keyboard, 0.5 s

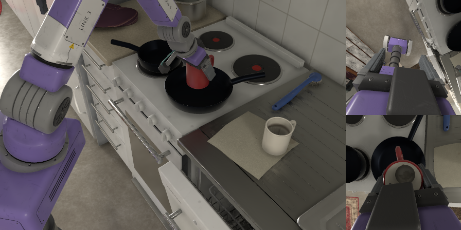R 71 679 918, 35 87 35, 70 0 -71, 80. L -344 497 978, 0 100 0, 98 0 -19, 94. Camera 1723, -2 69 72, 100 2 0

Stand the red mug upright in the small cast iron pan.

R> a40 r2 w76 q6 x9
